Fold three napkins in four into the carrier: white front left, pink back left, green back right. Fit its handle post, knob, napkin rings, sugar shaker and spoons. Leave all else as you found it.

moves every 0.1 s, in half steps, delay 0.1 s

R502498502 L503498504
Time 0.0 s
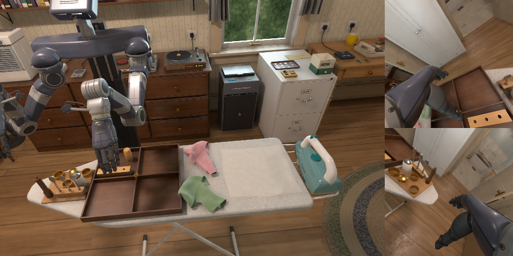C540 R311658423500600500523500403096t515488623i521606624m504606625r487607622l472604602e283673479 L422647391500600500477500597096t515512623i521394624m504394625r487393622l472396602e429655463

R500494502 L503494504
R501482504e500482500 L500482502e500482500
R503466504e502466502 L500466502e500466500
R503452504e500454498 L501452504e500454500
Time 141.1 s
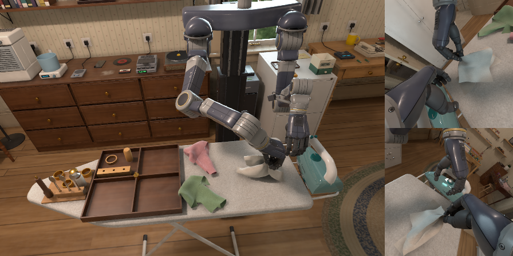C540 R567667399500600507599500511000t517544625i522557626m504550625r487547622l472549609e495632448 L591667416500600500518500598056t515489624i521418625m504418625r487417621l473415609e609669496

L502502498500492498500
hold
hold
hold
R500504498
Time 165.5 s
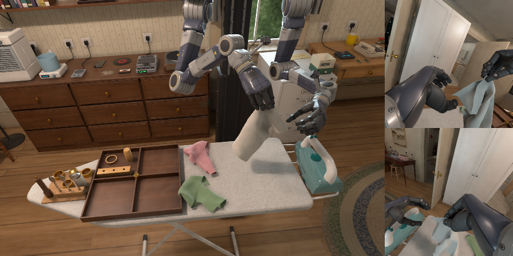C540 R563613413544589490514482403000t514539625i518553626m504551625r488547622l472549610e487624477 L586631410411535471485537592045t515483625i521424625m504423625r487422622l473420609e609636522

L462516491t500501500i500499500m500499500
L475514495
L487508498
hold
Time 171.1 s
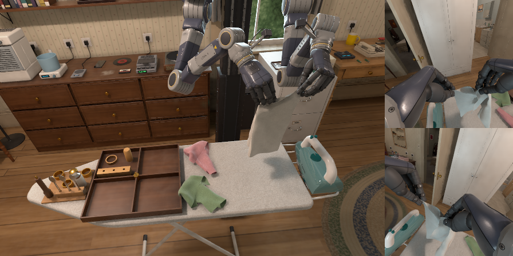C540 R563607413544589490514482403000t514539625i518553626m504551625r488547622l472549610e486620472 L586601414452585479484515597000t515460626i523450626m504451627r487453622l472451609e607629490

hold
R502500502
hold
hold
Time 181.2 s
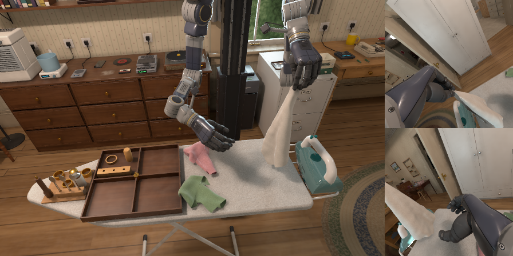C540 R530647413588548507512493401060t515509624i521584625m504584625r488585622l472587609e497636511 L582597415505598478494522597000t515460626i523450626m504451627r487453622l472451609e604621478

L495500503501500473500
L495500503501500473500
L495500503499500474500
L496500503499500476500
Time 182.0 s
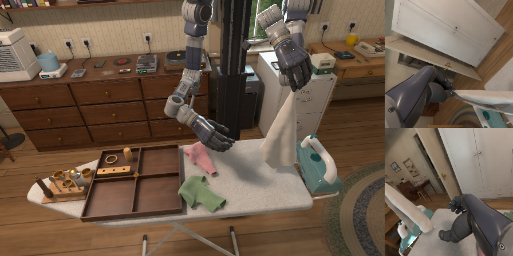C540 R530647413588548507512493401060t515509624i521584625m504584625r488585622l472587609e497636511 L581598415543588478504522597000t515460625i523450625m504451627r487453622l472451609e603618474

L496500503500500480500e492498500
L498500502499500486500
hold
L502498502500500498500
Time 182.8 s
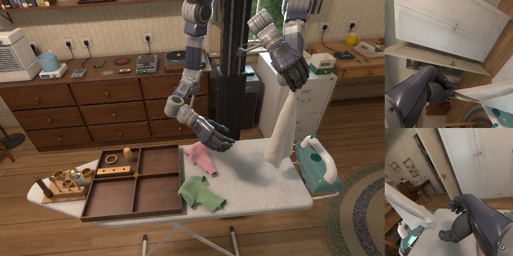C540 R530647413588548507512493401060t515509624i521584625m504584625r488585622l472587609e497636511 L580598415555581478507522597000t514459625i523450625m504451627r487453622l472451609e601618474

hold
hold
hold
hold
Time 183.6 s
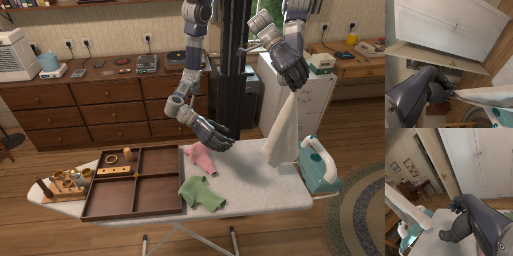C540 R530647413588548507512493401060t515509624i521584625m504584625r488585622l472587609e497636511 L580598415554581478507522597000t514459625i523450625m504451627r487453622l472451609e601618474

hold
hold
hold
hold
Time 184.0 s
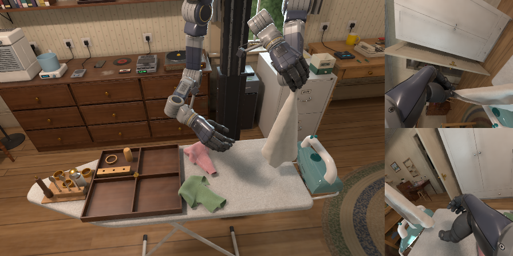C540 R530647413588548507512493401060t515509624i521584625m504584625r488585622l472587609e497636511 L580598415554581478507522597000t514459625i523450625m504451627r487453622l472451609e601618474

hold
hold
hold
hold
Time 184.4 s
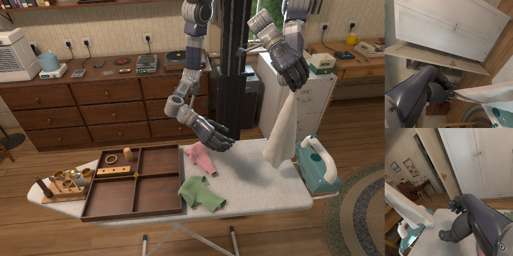C540 R530647413588548507512493401060t515509624i521584625m504584625r488585622l472587609e497636511 L580598415554581478507522597000t514459625i523450625m504451627r487453622l472451609e601618474

hold
hold
hold
hold
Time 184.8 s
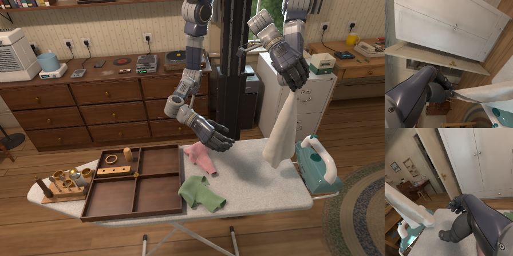C540 R530647413588548507512493401060t515509624i521584625m504584625r488585622l472587609e497636511 L580598415554581478507522597000t514459625i523450625m504451627r487453622l472451609e601618474

hold
hold
hold
hold
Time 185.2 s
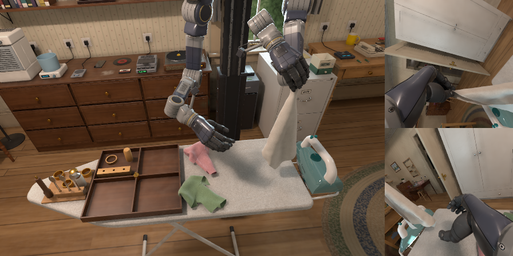C540 R530647413588548507512493401060t515509624i521584625m504584625r488585622l472587609e497636511 L580598415554581478507522597000t514459625i523450625m504451627r487453622l472451609e601618474

hold
hold
hold
hold
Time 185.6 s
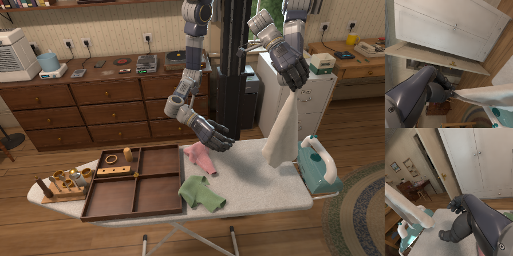C540 R530647413588548507512493401060t515509624i521584625m504584625r488585622l472587609e497636511 L580598415554581478507522597000t514459625i523450625m504451627r487453622l472451609e601618474

hold
hold
hold
hold
hold
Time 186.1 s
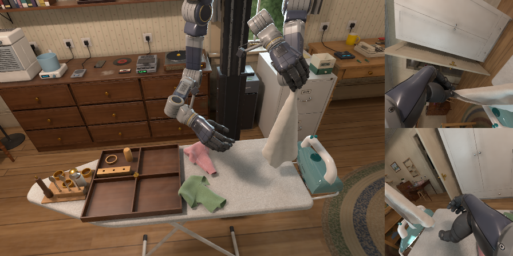C540 R530647413588548507512493401060t515509624i521584625m504584625r488585622l472587609e497636511 L580598415554581478507522597000t514459625i523450625m504451627r487453622l472451609e601618474

hold
hold
hold
hold
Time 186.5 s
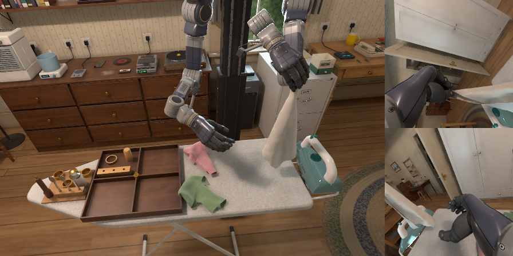C540 R530647413588548507512493401060t515509624i521584625m504584625r488585622l472587609e497636511 L580598415554581478507522597000t514459625i523450625m504451627r487453622l472451609e601618474

hold
hold
hold
hold
R510504508501502496500t500502500i500498500m500498500r500498500l500497500
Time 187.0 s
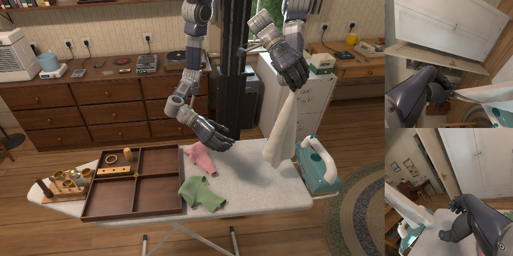C540 R530647413588548507512493401060t515509624i521584625m504584625r488585622l472587609e497636511 L580598415554581478507522597000t514459625i523450625m504451627r487453622l472451609e601618474

R519508515502504491500t500511500i500490500m500490500r500490500l500488500
R529514521502506487500t500513500i500488500m500488500r500488500l500487500
R534518526501506485500t500512500i500488500m500488500r500488500l500487500
R540520527503506483500t500506500i500497500m500497500r500495500l500497500
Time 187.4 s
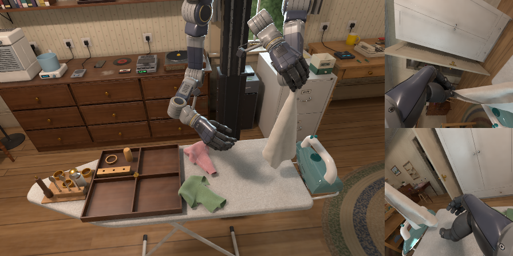C540 R534649416591542505508493401044t515517624i521576625m504576625r488577622l472577609e501636514 L580598415555581478507522597000t514459625i523450625m504451627r487453622l472451609e601618474

R541518522503506483500t500504499i500498500m500499500r500495500l500497500
R541518520503506483500t500501500i500497500m500497500
R540518519505506483500i500498500m500498500
R542516518505506483500t500506499i500496499
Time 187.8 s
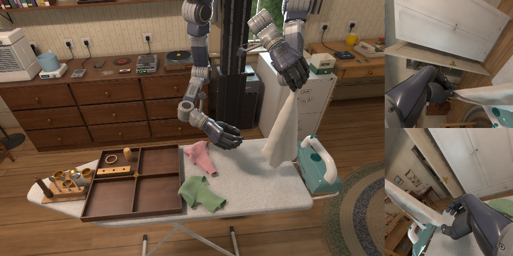C540 R542653420595530501503495400032t515524624i521571625m504572625r488569622l472571609e509636521 L581598415554581478507522597000t514459625i523450625m504451627r487453622l472451609e601618474

R542514518503508485500t500502500i500498500m500497500
R544512516503508485500t500505499i500497500m500498500e530494518
R544510514503506483500t501510498i500494499m500496499
R544510514503506485500t500502500i500499500m500499500
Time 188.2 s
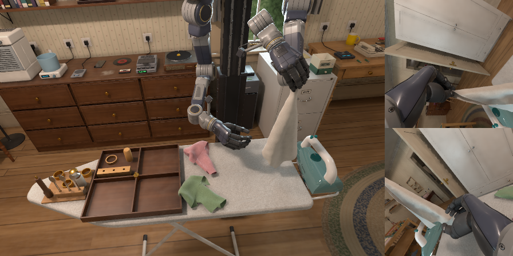C540 R552656424598518497497498400026t515527624i521568625m504568625r488568622l472570609e516635526 L580598415554581478507522597000t514459625i523450625m504451627r487453622l472451609e601618474

R544510514502504487500t500506499i500497499m500498499
R544506508500502492500t499494502i500503501m500501501
R547504499
R549502492
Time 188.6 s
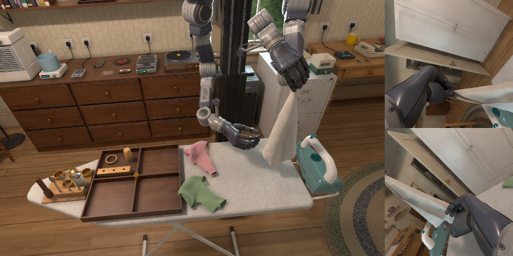C540 R561657425599509494494500400018t515532623i521564625m504566625r488568622l472570609e518634529 L581598415554581478507522597000t514459625i523450625m504451627r487453622l472451609e601618474

R547502491t500497500
R539502492
R527502495
R514500497
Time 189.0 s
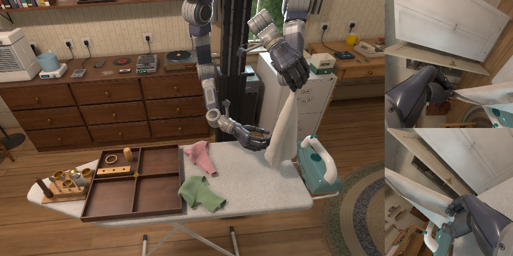C540 R572658423599508494494500400026t515527624i521567625m504568626r488568622l472570609e514635527 L581598415554581478507522597000t514459625i523450625m504451627r487453622l472451609e601618474

R504498501
hold
hold
hold
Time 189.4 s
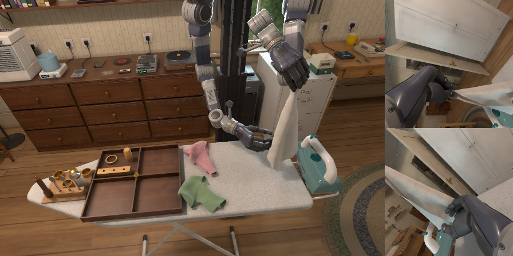C540 R573658423599509494494500400026t515526624i521567625m504568626r488568622l472570609e513635526 L581598415554581478507522597000t514459625i523450625m504451627r487453622l472451609e601618474

hold
hold
hold
hold
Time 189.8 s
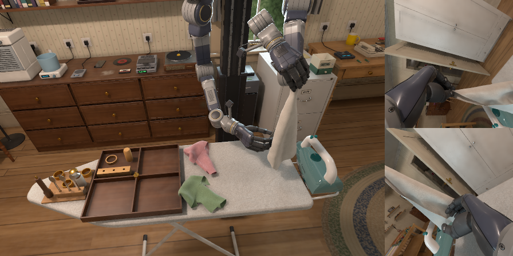C540 R573658423599509494494500400026t515526624i521567625m504568626r488568622l472570609e513635526 L581598415554581478507522597000t514459625i523450625m504451627r487453622l472451609e601618474

hold
hold
hold
hold
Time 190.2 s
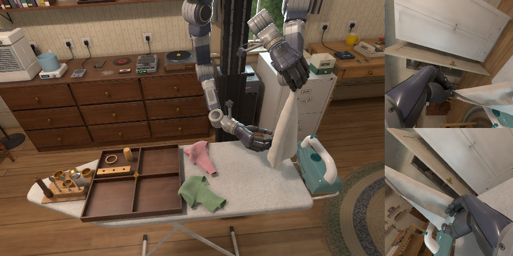C540 R573658423599509494494500400026t515526624i521567625m504568626r488568622l472570609e513635526 L581598415554581478507522597000t514459625i523450625m504451627r487453622l472451609e601618474

hold
hold
hold
hold
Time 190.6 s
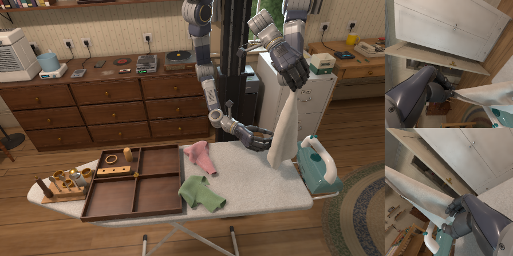C540 R573658423599509494494500400026t515526624i521567625m504568626r488568622l472570609e513635526 L581598415554581478507522597000t514459625i523450625m504451627r487453622l472451609e601618474

hold
hold
hold
hold
hold
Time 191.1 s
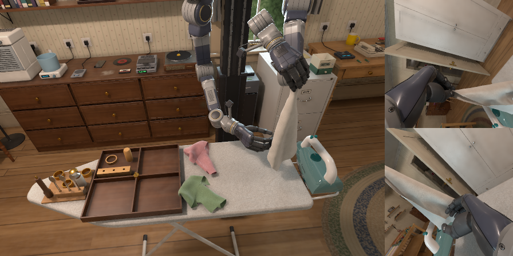C540 R573658423599509494494500400026t515526624i521567625m504568626r488568622l472570609e513635526 L581598415554581478507522597000t514459625i523450625m504451627r487453622l472451609e601618474

hold
hold
hold
hold
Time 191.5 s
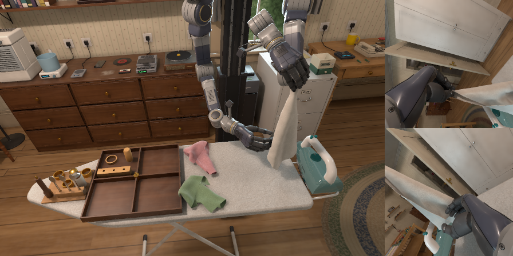C540 R573658423599509494494500400026t515526624i521567625m504568626r488568622l472570609e513635526 L581598415554581478507522597000t514459625i523450625m504451627r487453622l472451609e601618474

hold
R504500507
R506500511
R509500513
R509500513
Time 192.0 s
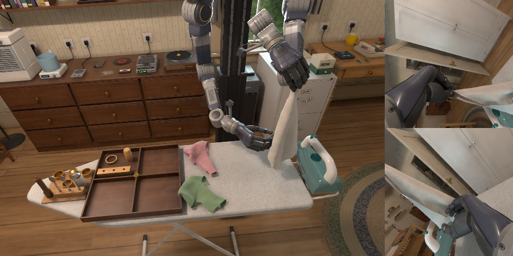C540 R574658424599509494494500400026t515526624i521567625m504568626r488568622l472570609e514635527 L581598415554581478507522597000t514459625i523450625m504451627r487453622l472451609e601618474

R506498509
hold
hold
hold
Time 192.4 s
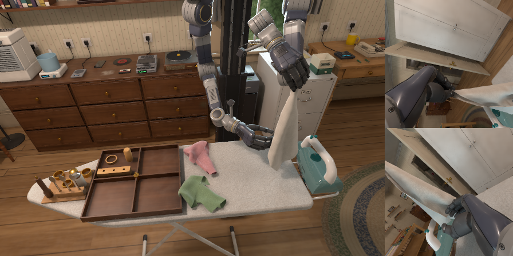C540 R575658425599509494494500400026t515526624i521567625m504568626r488568622l472570609e516634528 L581598415554581478507522597000t514459625i523450625m504451627r487453622l472451609e601618474

hold
hold
hold
hold
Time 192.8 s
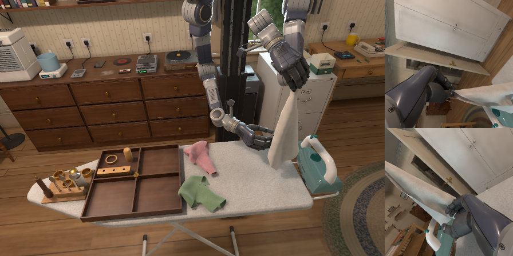C540 R575658425599509494494500400026t515526624i521567625m504568626r488568622l472570609e516634528 L581598415554581478507522597000t514459625i523450625m504451627r487453622l472451609e601618474

hold
hold
R495498503500506500500t500502500i500499500m500499500r500493500l500493500
R491498504500510500500t501507499i500496499m500497499
R487498509500516500500t500502500i500498500m500499500
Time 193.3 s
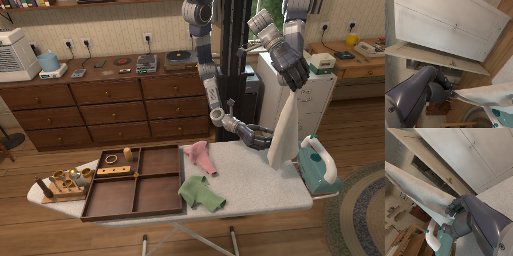C540 R574658425599508492492500400026t515526624i521567625m504568626r488567622l472569609e517634529 L581598415554581478507522597000t514459625i523450625m504451627r487453622l472451609e601618474

R484496509500520500500t501507498i500496499m500497499l501497500
R482496510500522500500t500498500i500501500m500499500r500504500l501504500
R481498508500522500500t500498501i500501500e548478525
R481498508500520500500l500504500
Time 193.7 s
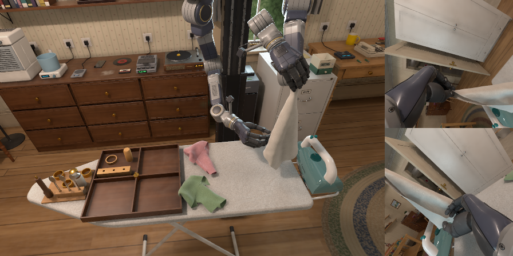C540 R571658426597509478478500402017t516532623i521563625m504565625r488562622l473564609e526631536 L581598415554581478507522597000t514459625i523450625m504451627r487453622l472451609e601618474

R481498506500520500500
R485498505500516500500m500501500
R489496504500512500500
R495498505
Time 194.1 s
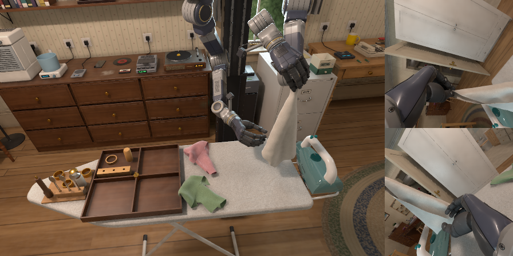C540 R567658426593509464464501407021t515528625i521565625m504565625r488566622l473568609e534626540 L581598415554581478507522597000t514459625i523450625m504451627r487453622l472451609e601618474

R499500504500502500500
hold
hold
hold
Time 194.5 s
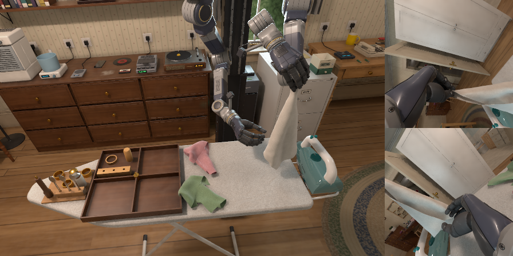C540 R566658426592509462461501408022t515528625i521565625m504566625r488566622l473568609e536625541 L581598415554581478507522597000t514459625i523450625m504451627r487453622l472451609e601618474

hold
hold
hold
hold
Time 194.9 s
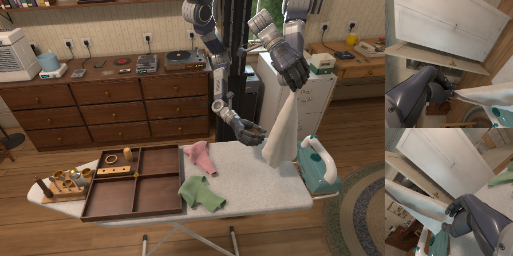C540 R566658426592509462461501408022t515528625i521565625m504566625r488566622l473568609e536625541 L581598415554581478507522597000t514459625i523450625m504451627r487453622l472451609e601618474

hold
hold
hold
hold
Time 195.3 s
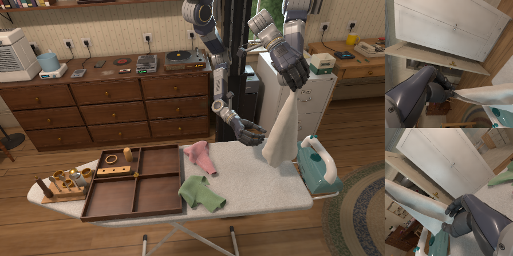C540 R566658426592509462462501408022t515528625i521565625m504566625r488566622l473568609e536625541 L581598415554581478507522597000t514459625i523450625m504451627r487453622l472451609e601618474

hold
hold
hold
hold
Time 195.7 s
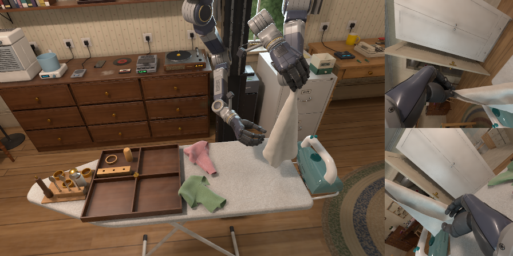C540 R566658426592509462462501408022t515528625i521565625m504566625r488566622l473568609e536625541 L581598415554581478507522597000t514459625i523450625m504451627r487453622l472451609e601618474

hold
hold
hold
hold
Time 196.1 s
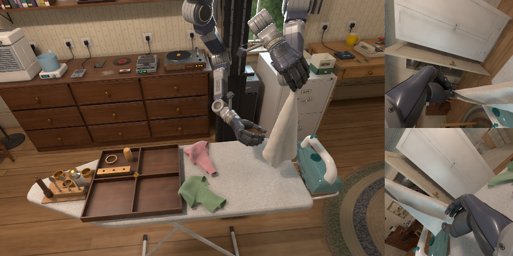C540 R566658426592509462462501408022t515528625i521565625m504566625r488566622l473568609e536625541 L581598415554581478507522597000t514459625i523450625m504451627r487453622l472451609e601618474

hold
hold
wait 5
R506498499
R512498498
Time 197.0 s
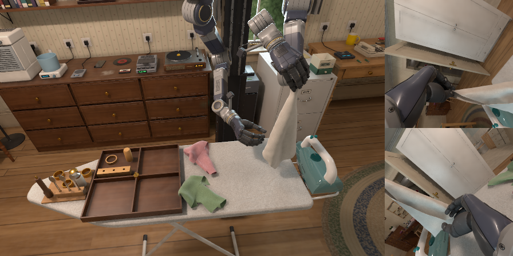C540 R566658426592509462462501408022t515528625i521565625m504566625r488566622l473568609e536625541 L581598415554581478507522597000t514459625i523450625m504451627r487453622l472451609e601618474

R518500497
R523502493
R525502493
R525500493
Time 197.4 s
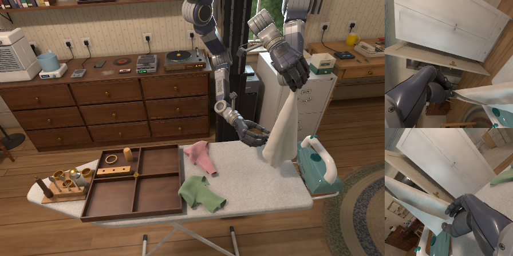C540 R570658425592509462462501408022t515528625i521565625m504566625r488566622l473568609e536625540 L581598415554581478507522597000t514459625i523450625m504451627r487453622l472451609e601618474

R521500494
R514500497498500500500
R506500501
hold
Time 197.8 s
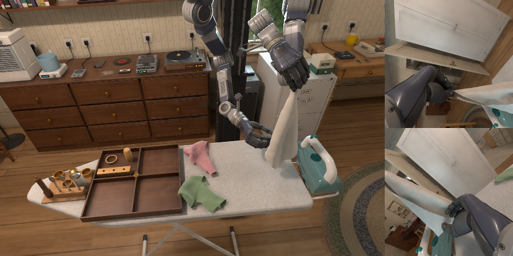C540 R575658423592509462462500408022t515528625i521565625m504566625r488566622l473568609e538625538 L581598415554581478507522597000t514459625i523450625m504451627r487453622l472451609e601618474

hold
hold
hold
hold
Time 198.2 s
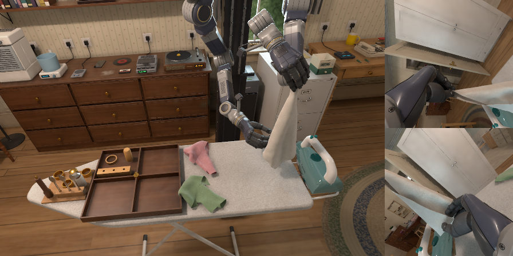C540 R575658423592509462462500408022t515528625i521565625m504566625r488566622l473568609e538625538 L581598415554581478507522597000t514459625i523450625m504451627r487453622l472451609e601618474

hold
hold
hold
hold
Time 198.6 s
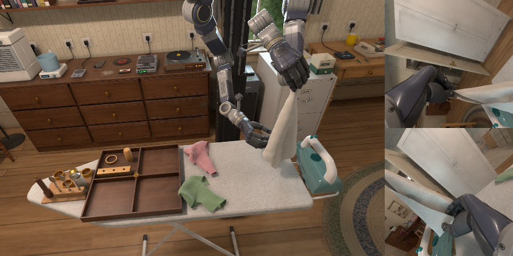C540 R575658423592509462462500408022t515528625i521565625m504566625r488566622l473568609e538625538 L581598415554581478507522597000t514459625i523450625m504451627r487453622l472451609e601618474

hold
hold
hold
hold
